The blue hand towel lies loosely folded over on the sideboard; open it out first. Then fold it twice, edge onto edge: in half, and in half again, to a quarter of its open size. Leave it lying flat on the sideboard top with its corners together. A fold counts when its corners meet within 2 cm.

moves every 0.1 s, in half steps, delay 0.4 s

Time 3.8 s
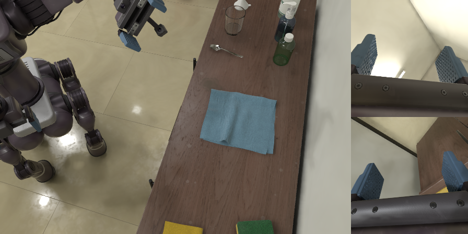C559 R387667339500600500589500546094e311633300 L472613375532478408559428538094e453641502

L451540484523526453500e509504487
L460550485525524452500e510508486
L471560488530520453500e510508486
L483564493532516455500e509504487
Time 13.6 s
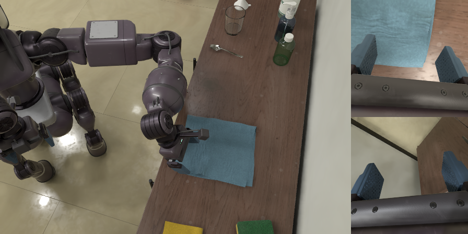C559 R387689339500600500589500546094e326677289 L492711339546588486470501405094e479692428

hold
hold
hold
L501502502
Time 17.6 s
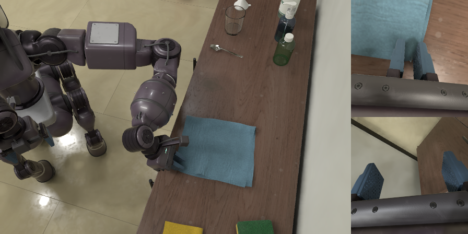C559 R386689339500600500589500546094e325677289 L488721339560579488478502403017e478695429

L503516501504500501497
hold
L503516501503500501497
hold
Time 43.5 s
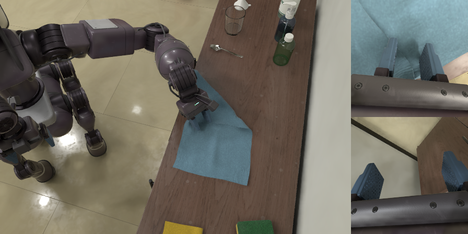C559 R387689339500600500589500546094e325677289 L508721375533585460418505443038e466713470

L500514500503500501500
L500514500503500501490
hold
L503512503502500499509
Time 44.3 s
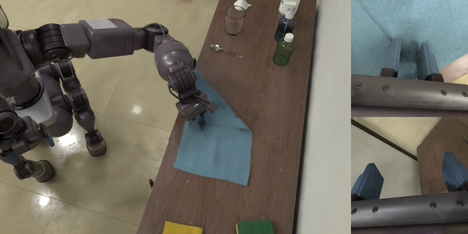C559 R386689339500600500589500546094e325677289 L507721375533585459418504443028e465713470

L503512501502500499540
L508510504502500499540
L513512509503500501539
L519512513
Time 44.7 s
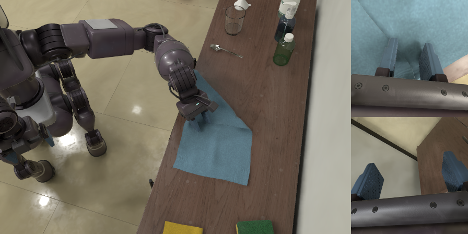C559 R386689339500600500589500546094e325677289 L508721375533585459418504443036e465713470

L522512516
L524512516502500499500
L516512510
hold
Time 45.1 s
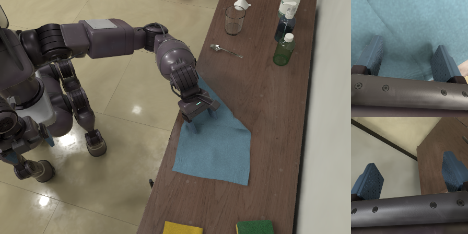C559 R386689339500600500589500546094e325677289 L510721377532585459418503443078e465713471

hold
L505508503
L505488503
L503468503501502497500
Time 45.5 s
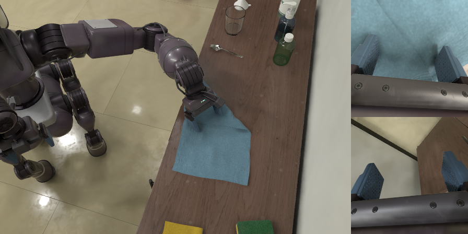C559 R386689339500600500589500546094e325677289 L512721379531585458418502443089e465713471

L495452510499512498500
L488452521499522503500
L484458528499530504500
L482466531499534504500
L488478521499524503500
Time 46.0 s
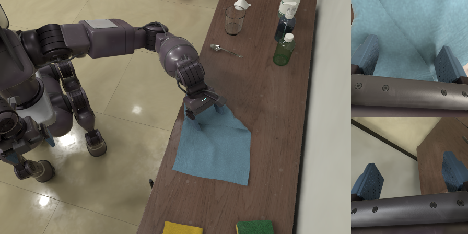C559 R387689339500600500589500546094e326677289 L513717379531585458418503444089e466711471

L497492509
hold
L500502500
L497502499500498500460
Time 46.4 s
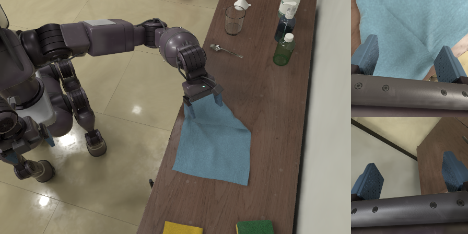C559 R387689339500600500589500546094e325677289 L510709385520585452407501462089e464710474

L495510489500492500460e500508494
L490520480501484497460
L488524474501478497460
L486524475501478497467
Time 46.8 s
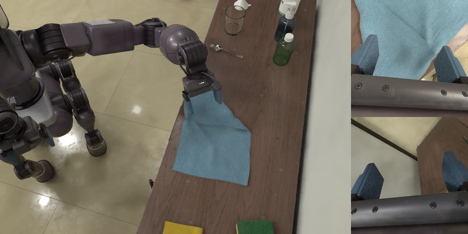C559 R387689339500600500589500546094e325677289 L509708386520585452407501463089e464710474

L486524475501478497500
L486524475501478497500
L487524479499480498500
L490522482500484500500
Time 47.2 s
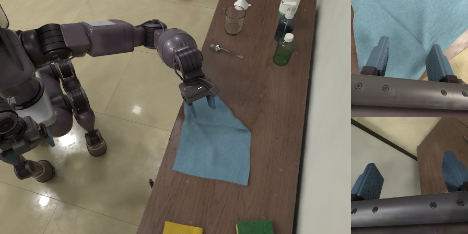C559 R387689339500600500589500546094e325677289 L508712382525585454411502455052e464712473

L495522489500490500500
L498522494
L498524501
L499522503
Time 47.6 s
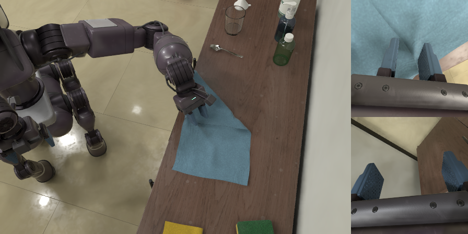C559 R387689339500600500589500546094e325677289 L505716377533585459419503441033e465711471

L500514500
hold
hold
hold
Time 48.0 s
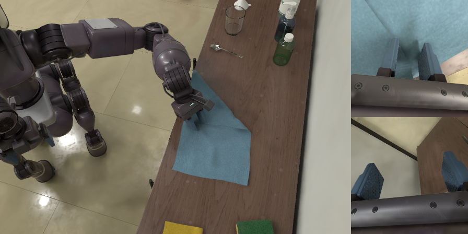C559 R387689339500600500589500546094e325677289 L504721376534585461422503438033e465713471

L500510500501500502500
L502510499497500505500
hold
hold
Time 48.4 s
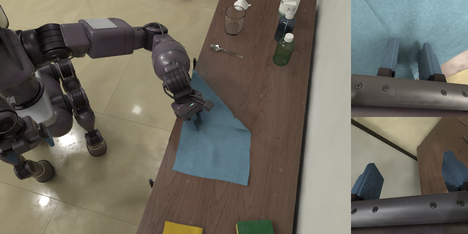C559 R386689339500600500589500546094e325677289 L504721376534585460422502438033e465713471

hold
L508510506501500502540
L514510512501500502540
L520510517501500502540
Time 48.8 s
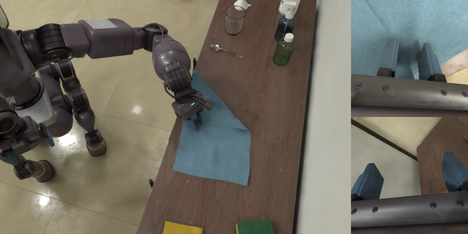C559 R386689339500600500589500546094e325677289 L504721376533585459422500438033e464714471

L522510516501500502540
L519510515500500500540
L516510512500500500531
hold
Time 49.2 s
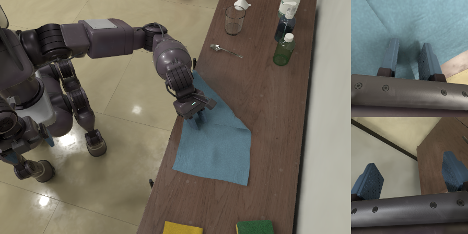C559 R386689339500600500589500546094e325677289 L505721377532585459422500438034e464714472

L505508503
L503502501
L503490501
L500472500500502500500
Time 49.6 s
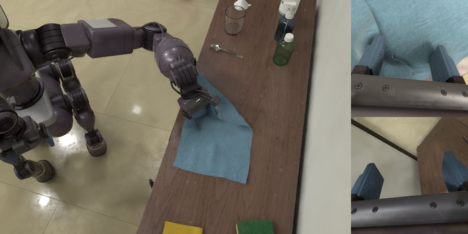C559 R386689339500600500589500546094e325677289 L509721380532585459421500438073e463714473

L499454503500506500500
L495454510500518500500
L491464518502530499500
L489472524502538499500e493506511
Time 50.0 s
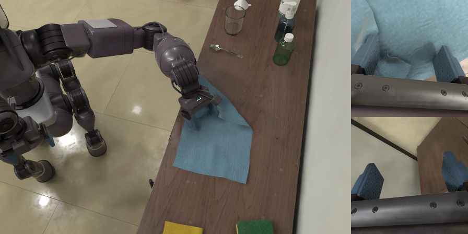C559 R387689339500600500589500546094e325677289 L509719380532585459421500438086e464713473

L490472522500538500500e494506508
L494482514500524500500
hold
hold
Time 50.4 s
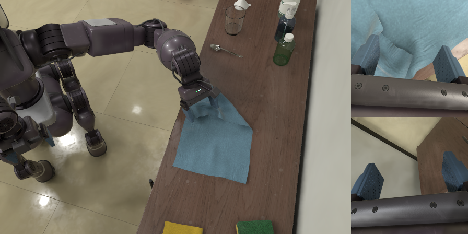C559 R387689339500600500589500546094e325677289 L508712383526585455413501451086e465711474

hold
hold
hold
L499512498501514502460
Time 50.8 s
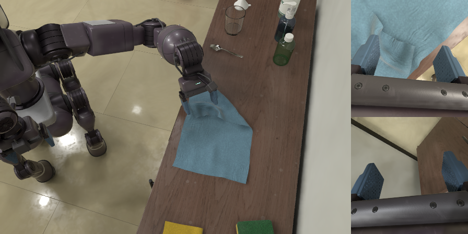C559 R387689339500600500589500546094e326677289 L507708385520585452407501463086e464711475

L501522496503528503460
L501528496504534505460
L500526494503534503500
L499528496503534503500
L499528496505532503469
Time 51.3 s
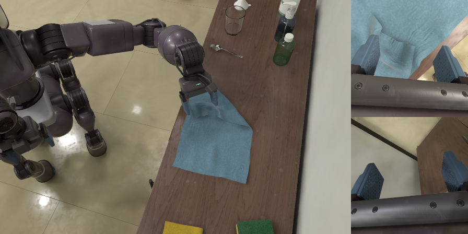C559 R387689339500600500589500546094e326677289 L507711385515586451404501472086e464711474

L499526498503524503500
L499524498503514501500
L500524500
L500520500
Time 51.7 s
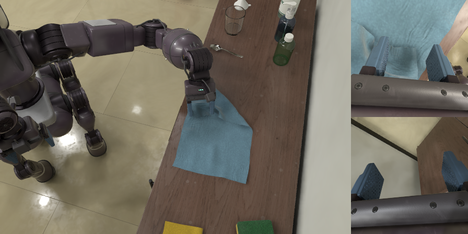C559 R387689339500600500589500546094e326677289 L507716384501588452400499496047e465711473

L500512500
hold
hold
hold
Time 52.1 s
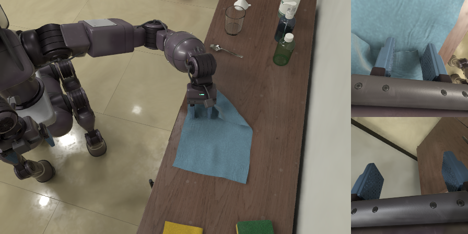C559 R387689339500600500589500546094e326677289 L507720383498588453400499503044e465711473

L500502500500500500497
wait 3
L500500500500500500497
hold
L500502500500500500497
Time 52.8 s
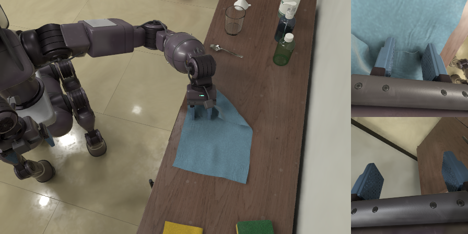C559 R387689339500600500589500546094e326677289 L507721383498588453400499502041e464712473

hold
L500502500500500500497
hold
L500500500500500500497
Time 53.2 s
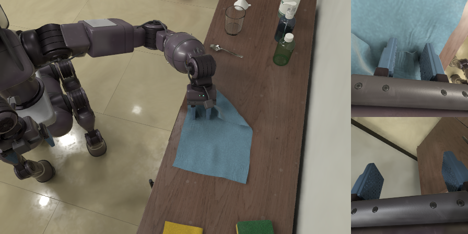C559 R387689339500600500589500546094e326677289 L507721383498588453400499502035e464712473

hold
L500500500500500500497
hold
L500502500500500500497
